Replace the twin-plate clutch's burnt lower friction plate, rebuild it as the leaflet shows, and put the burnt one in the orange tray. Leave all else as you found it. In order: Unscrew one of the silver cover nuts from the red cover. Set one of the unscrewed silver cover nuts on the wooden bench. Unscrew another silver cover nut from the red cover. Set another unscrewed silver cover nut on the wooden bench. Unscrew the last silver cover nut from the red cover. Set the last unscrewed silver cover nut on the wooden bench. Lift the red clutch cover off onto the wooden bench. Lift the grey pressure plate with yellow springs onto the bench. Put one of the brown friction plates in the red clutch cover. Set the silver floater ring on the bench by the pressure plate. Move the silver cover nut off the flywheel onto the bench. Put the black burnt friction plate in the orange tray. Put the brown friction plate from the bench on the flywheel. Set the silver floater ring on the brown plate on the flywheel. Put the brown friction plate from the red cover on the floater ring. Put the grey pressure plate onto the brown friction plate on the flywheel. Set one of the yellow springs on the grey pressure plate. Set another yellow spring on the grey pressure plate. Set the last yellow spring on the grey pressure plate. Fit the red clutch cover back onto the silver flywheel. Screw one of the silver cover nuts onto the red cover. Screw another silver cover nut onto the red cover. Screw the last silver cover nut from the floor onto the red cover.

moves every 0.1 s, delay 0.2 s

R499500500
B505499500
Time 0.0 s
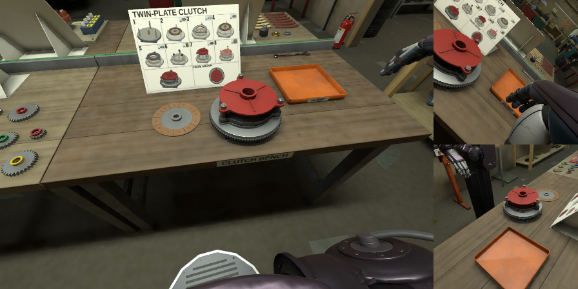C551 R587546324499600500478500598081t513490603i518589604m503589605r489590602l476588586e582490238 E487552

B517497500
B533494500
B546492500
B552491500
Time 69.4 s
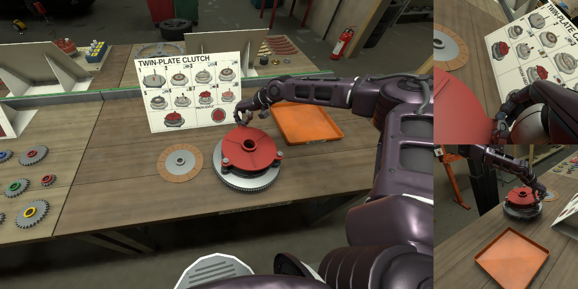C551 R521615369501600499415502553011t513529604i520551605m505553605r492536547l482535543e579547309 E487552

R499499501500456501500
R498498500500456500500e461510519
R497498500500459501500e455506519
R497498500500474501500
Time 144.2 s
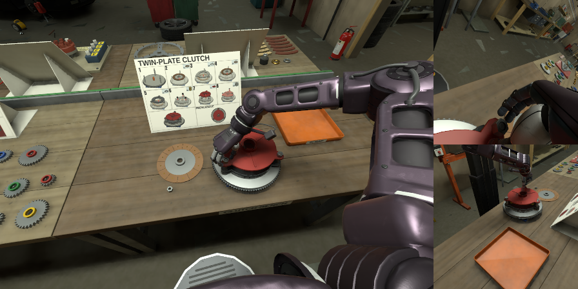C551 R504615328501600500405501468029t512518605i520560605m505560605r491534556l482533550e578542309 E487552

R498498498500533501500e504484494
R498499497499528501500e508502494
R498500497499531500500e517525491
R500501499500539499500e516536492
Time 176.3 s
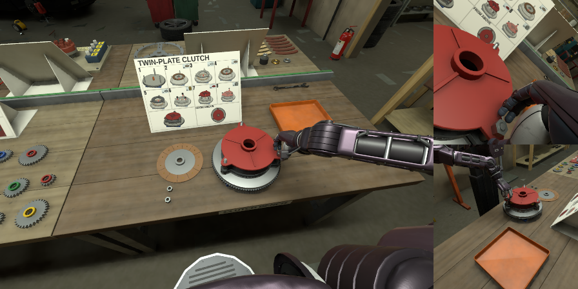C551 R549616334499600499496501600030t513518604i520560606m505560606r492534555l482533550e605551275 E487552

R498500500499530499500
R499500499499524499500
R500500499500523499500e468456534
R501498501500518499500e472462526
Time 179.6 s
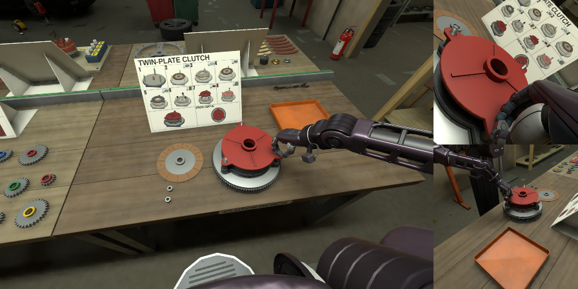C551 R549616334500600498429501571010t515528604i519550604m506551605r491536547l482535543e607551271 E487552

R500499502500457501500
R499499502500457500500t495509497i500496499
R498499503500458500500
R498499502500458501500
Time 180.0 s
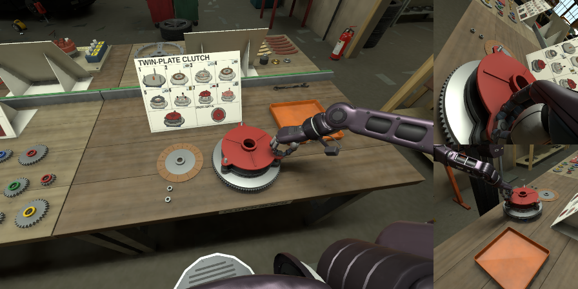C551 R549615334501600499402501518010t514529604i520551605m506552605r491536547l482535543e603548280 E487552

R498499502500457501500
R498499502500457500500e481505530
R498500502501457500500e478503529
R498500502500458500500m499493497e476498528
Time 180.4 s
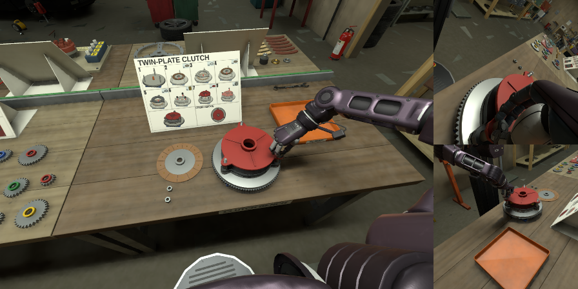C551 R549615334500600499406500467010t513528604i520550605m506552605r491536547l482535543e598546289 E487552

R497500501500459500500e470485530
R497500501500458500500e463470532
R497499501501458500500e457463531
R497500500501464499500e463471523
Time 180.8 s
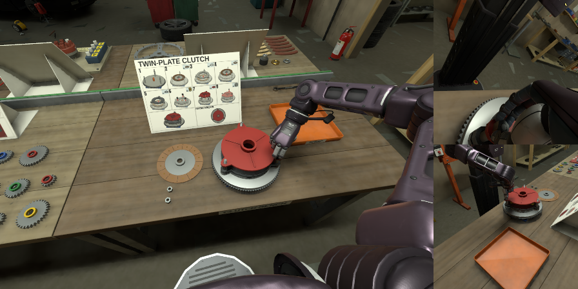C551 R549616334500600500446500416010t513528604i520550604m505551605r491536547l482535543e584542304 E487552

R497500500501479499500e480487512
Re493497504
hold
hold
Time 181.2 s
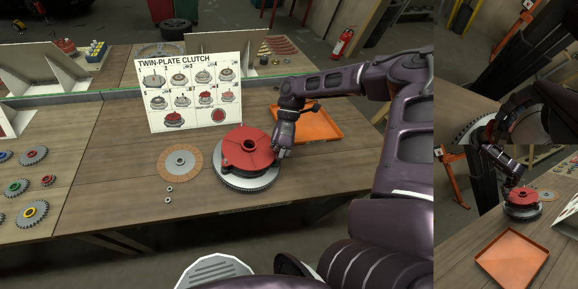C551 R549616334501600501476501403010t513528604i520550604m505552605r491536547l482535543e576535309 E487552

Rt497508498m500495498
Rt499503499i500499499m500498499
Rt500499500i500501500m500501500
Rt500497500i500503500m500503500
Rt499495500i500505500m500504500
Rt499492500i500508500m500507500r500499503l500500501
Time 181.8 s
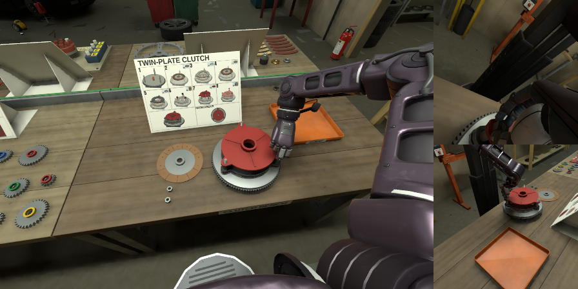C551 R549616334501600501476501403013t513527604i520551604m505553605r491536547l482535543e575534309 E487552

Ri500509501l501498505
Rt500496500i500505501r500498504l500499503
Rr500499504
Rr500500503l501499502
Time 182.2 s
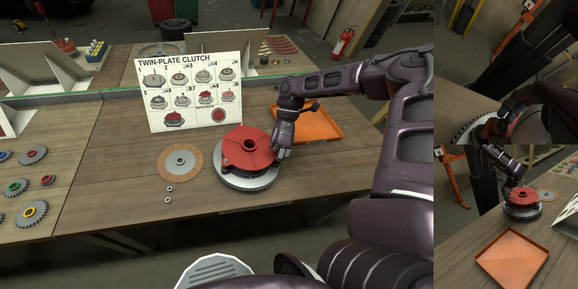C551 R549616334501600501476501403027t512520604i520559605m505559605r491535549l482534545e575534309 E487552

Rr500501503l501499503
Rr500500502
hold
Rr500500501l500500501
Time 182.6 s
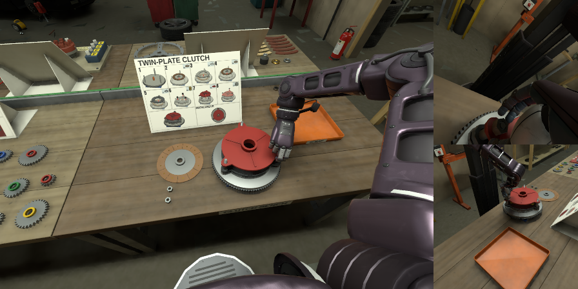C551 R549616334501600501476501403030t512518604i520561605m505560605r491534554l482533549e575534309 E487552

Rr500500501
R499499499500501500500
R500499500499516500500e512507494
R500499500499535500500e529517482
R501499499500547500500e541524471
R501499498500550500500e543526464
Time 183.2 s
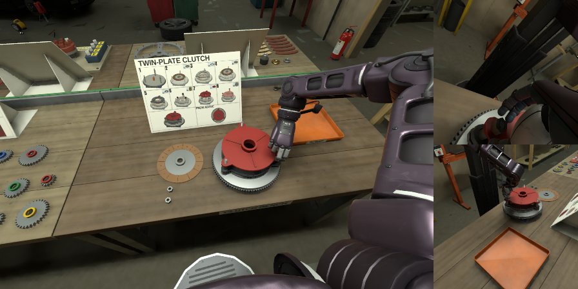C551 R549616334501600500462500407030t512518604i520561605m505560605r491534555l482533550e577536308 E487552

R500499499500551500500e539522462
R499499499501551500500e534518461
R498499499501551500500
R499499499501551501500
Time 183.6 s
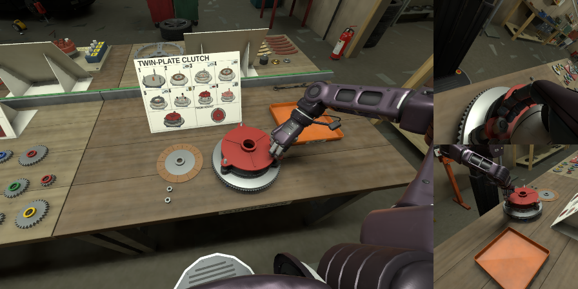C551 R549616334502600499407501462030t512518604i520561605m505560605r491534555l482533550e596546292 E487552

R499499499501550501500
R499499499501550501500
R498499499500547500500
R497499499500543500500
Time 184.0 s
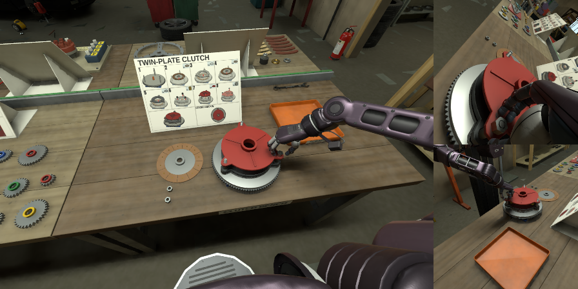C551 R549616334501600499406501533030t512518604i520561605m505560605r491534555l482533550e604549277 E487552

R497500500500542500500
R498500500500541500500
R499500500500541500500
R499499500501544500500
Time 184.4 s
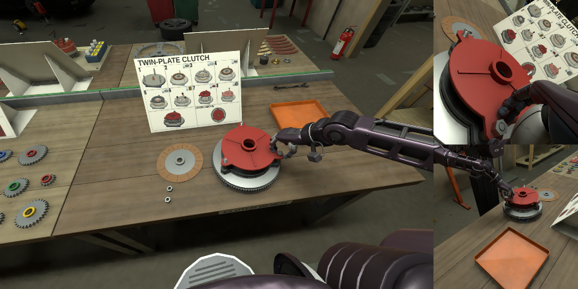C551 R549616334500600498440502580030t512518604i520561605m505560605r491534555l482533550e607551271 E487552

R499499501501548500500
R499499501501550500500
R499500501501550500500
R498500501501543500500
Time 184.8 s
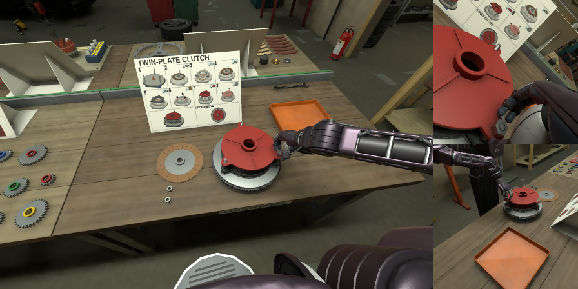C551 R549615334499600499501501600030t512518604i520561605m505560605r491534555l482533550e604550277 E487552

R497501500500532499500
R498500499499525499500
R500499500499524499500e467452537
R502498501500520499500e471459528
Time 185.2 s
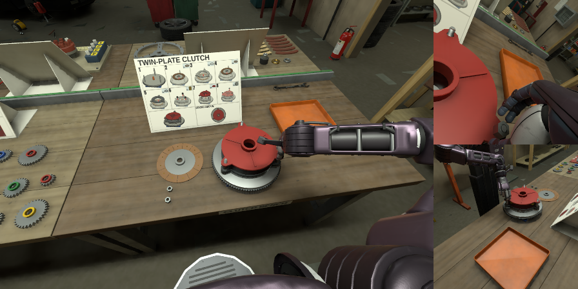C551 R548616334498600500549501587030t512518604i520561605m505560605r491534555l482533550e596545292 E487552

R501499500500511499500e483479514
Re494495504
hold
hold
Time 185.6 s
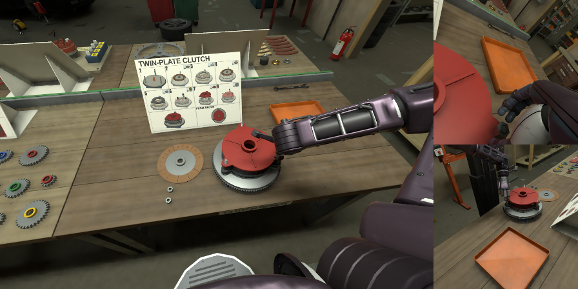C551 R549616334499600501564500577030t512518604i520561605m505560605r491534555l482533550e589536299 E487552

hold
hold
Rt500510500i500489500m500490500
Rt500503500i499498500m500499500
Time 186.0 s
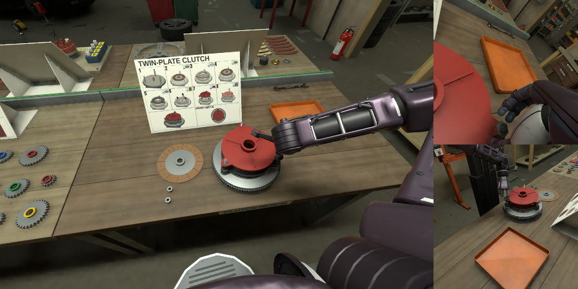C551 R549616334499600501564500577030t512518604i520561605m505560605r491534555l482533550e588535299 E487552

Rt500502500i499497500m500498500
Ri500498500m500499500
Rt501506499i500494499m500496499r500500499
Rt501511497i499493498m500494498r500500497l500500498
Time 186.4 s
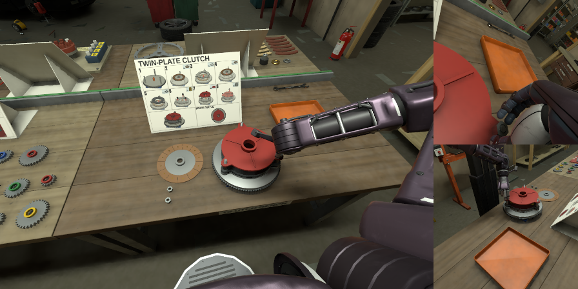C551 R549616334499600501564500577021t512522604i520555606m505556605r491534555l482533550e588535299 E487552

Rt500499500i500497500m500496500r500499500l500500501
Rt500502499m500501500r500500501l500500501
Rt501507498i500497499m500499499r500500499l500501499
Rt501513496i499495498m500497498l501500498
Rl501500498
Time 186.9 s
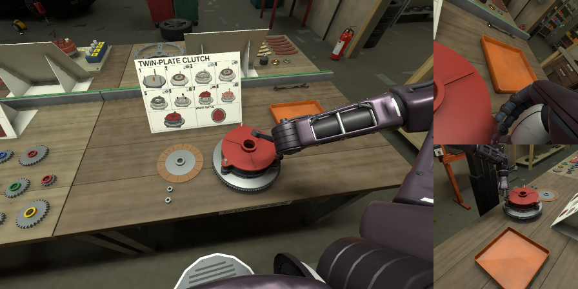C551 R549616334499600501564500577015t512524604i520551605m505552604r492534555l482533550e588535299 E487552

Rt501512497m500497499r500500498l501500498
Ri499495498r500500498
Rr500500498l500500498
Rr500500498l500500498
R499499500500499500500r500500498
R500499500500485500500e515507485
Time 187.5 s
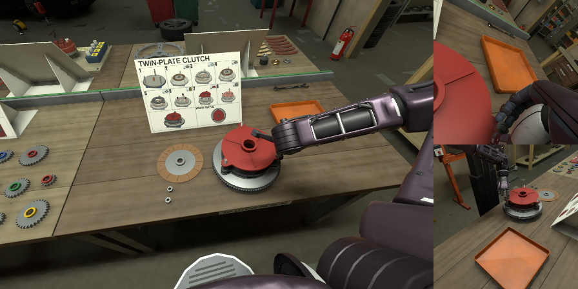C551 R549616334499600501564500577013t512526604i520550605m505551604r492534551l482533546e588535299 E487552

R500499500500469500500m500497499r500501498l500501498e529518469
R499499499500460500500e538529456
R500500499500458500500e535533452
R500500500501457500500i500497499m500496499r500501499l500501499
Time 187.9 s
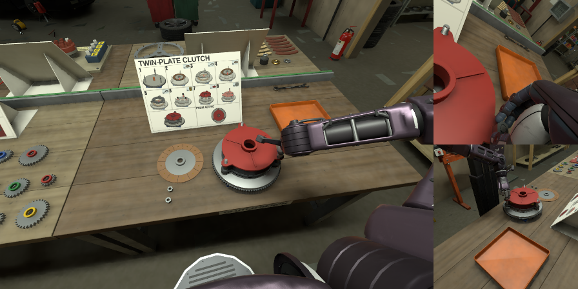C551 R549616334499600499533501594011t514526604i519548604m505551604r492534548l482534544e598541289 E487552

R501499500501457500500t498511496
R501499500501458500500
R501500500500457500500t496510497r500501499
R501500501500458501500
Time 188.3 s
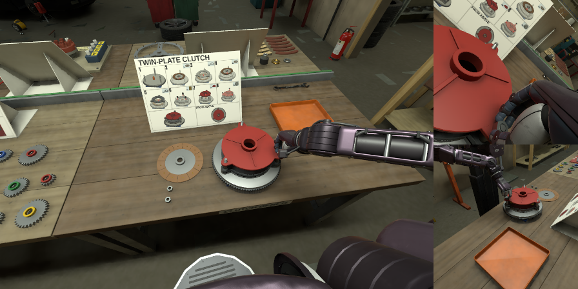C551 R549615334500600499474501597010t516528603i520549604m505551604r492535547l482535543e606549273 E487552

R500500501500459501500
R500500501500460501500
R500500502500458500500t495509497m500495498
R500499502501457501500
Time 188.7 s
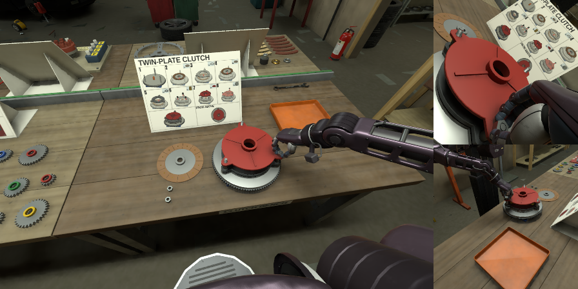C551 R549615334500600498430501572010t515528604i520549604m505551604r492536547l482535543e607551271 E487552

R500500502501457501500
R500500502500458501500
R499500502500458500500t494508497
R499499502500457500500
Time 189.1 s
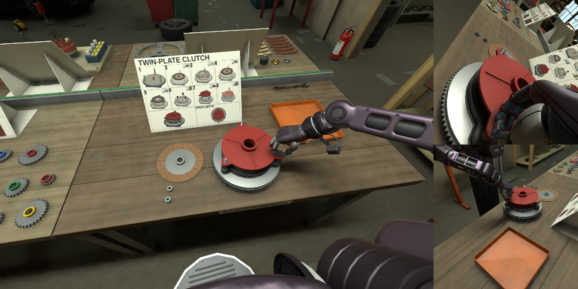C551 R549615334500600499402500520010t515529603i520550604m505552604r492536547l482535543e604548278 E487552

R499499502500457500500
R498500502500457500500e480506529
R498500502500458500500e479506527
R498500502500458500500e474497529
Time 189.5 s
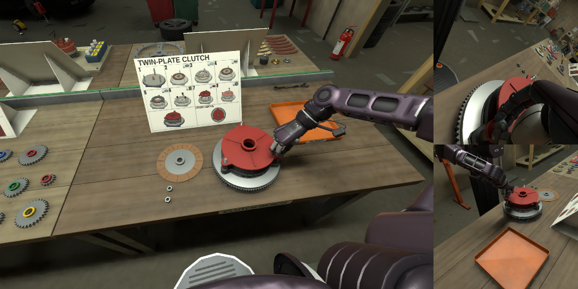C551 R549615334501600499408500461010t513529603i520550604m505552604r492536547l482535543e597545290 E487552

R496500502500457500500e466477532
R497500501500457500500e458464533
R497500501501459499500e458465528
R497500500501472499500e472480517
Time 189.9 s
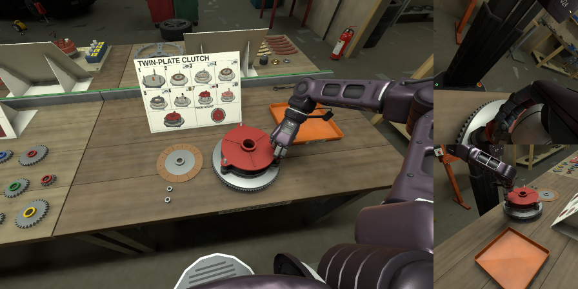C551 R549616334500600500453500412010t512528603i520549604m505552604r492536547l482535543e582540305 E487552

R497500500501487500500
Rt498509497i499497499m499493497
R497501500500499500500
hold
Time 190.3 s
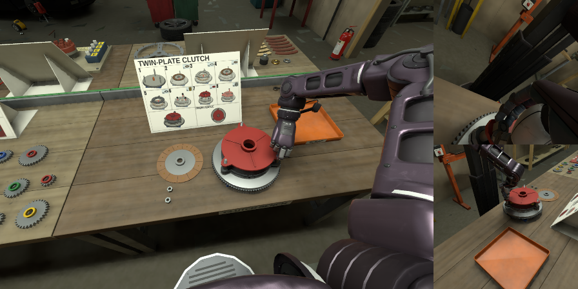C551 R549616334500600501476501403010t512528603i520549604m505552604r492536547l482535543e576535309 E487552

hold
Rt499505499i500498500m500496499
Rt500501500i500499500m500499500
Rt500498500i500502500m500502500
Rt499496500i500504500m500504500
R497500500t499494500i500508500m500506500r500499501l500500501
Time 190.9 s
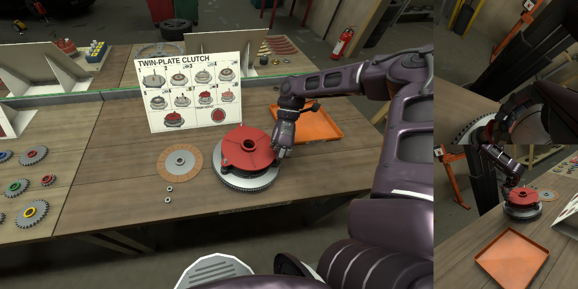C551 R549616334501600501476501403011t513527604i520549605m505552604r492536547l482535543e575535309 E487552

Rt500494500i500509500m500506500l501498502
Ri499508501m500504501r500498505l500498504
Rt501497501i499503501r500499504l500499503
hold
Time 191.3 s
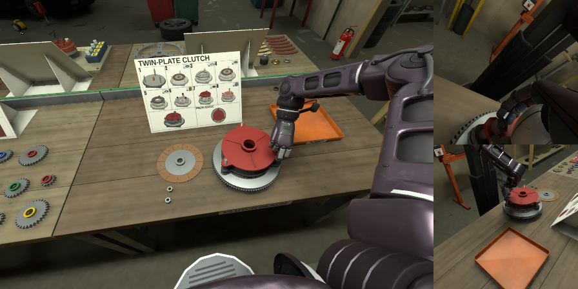C551 R549616334500600501476501403024t512522604i521557605m505558604r492535548l482534544e575535309 E487552

Rr500500502l500500501
Rm501500500l500500501
Rr500500502l500500501
Rr500500503l501500503
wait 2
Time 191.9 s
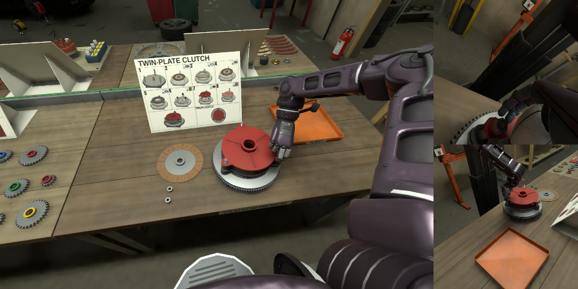C551 R549616334500600501476501403029t513518605i520560606m505560605r492534553l482533547e575535309 E487552

R500499500499520500500e515508491
R500499500499540500500e533519479
R501499499500550500500e543527470
R500499498500550500500e542525464
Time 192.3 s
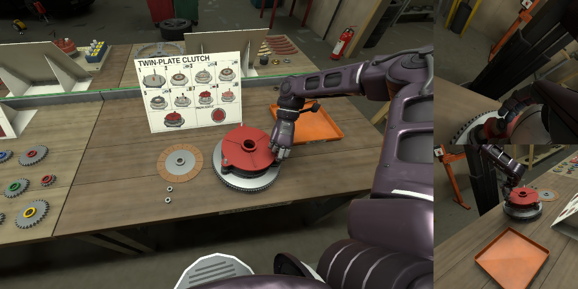C551 R549616334501600500467500405029t513518605i520560606m506560605r492534555l483533550e578536308 E487552

R499499498500551500500e538521461
R499499499500551500500e534516460
R499499499501551500500
R500499499501551500500
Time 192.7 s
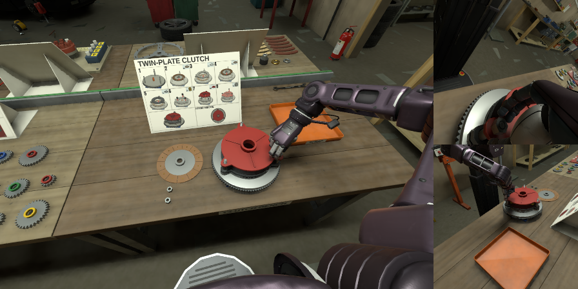C551 R549616334501600499410500457029t513518605i520560606m506560605r492534555l483533550e596547291 E487552

R499499499501551500500
R499499499500550501500
R498499499500547501500
R498499499500543501500
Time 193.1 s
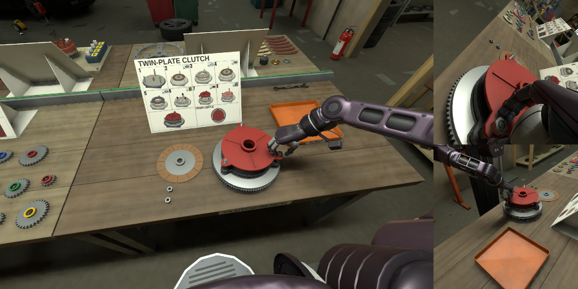C551 R549616335501600499404501527029t513518605i520560606m506560605r492534555l483533550e605550276 E487552

R498499499501541500500
R498500499500541500500
R499500500500541500500
R499500500501544500500
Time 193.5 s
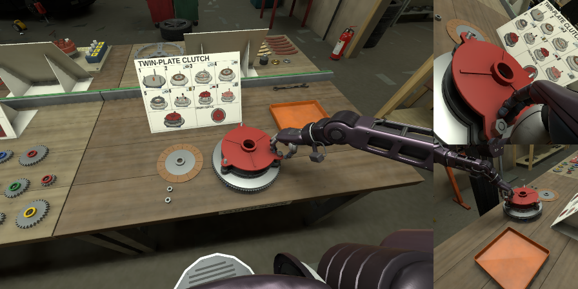C551 R549616334500600499432501573029t513518605i520560606m506560605r492534555l483533550e607551271 E487552

R499499501501548500500
R498499501501551500500
R498499502500550500500
R498500501500541500500
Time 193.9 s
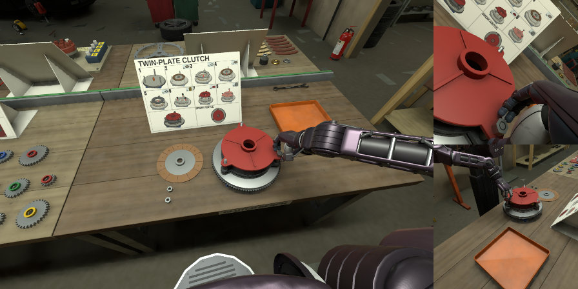C551 R549616334499600499487501599029t513518605i520560606m506560605r492534555l483533550e605551275 E487552

R497500500500530499500
R499500499499525499500e469459538
R501498501500524499500e465452536
R502498501500517498500e476469522
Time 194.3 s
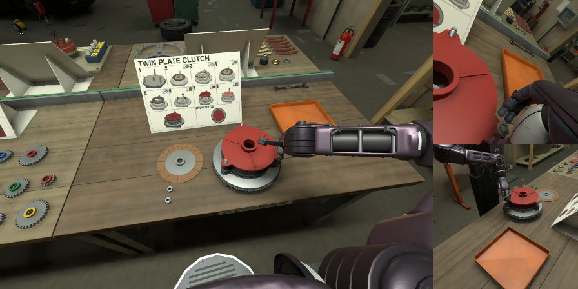C551 R548616334498600500547501588029t513518605i520560606m506560605r492534555l483533550e594543293 E487552

R501499499499508499500e488489509
R501500499e497497502
R500500499500500500500
hold
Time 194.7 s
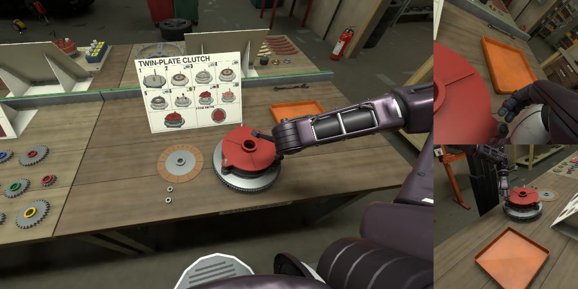C551 R549616334499600500564501577029t513518605i520560606m506560605r492534555l483533550e589535299 E487552

hold
Rt500506500i500494500m500495500
hold
Rt500506500i500494500m500495500
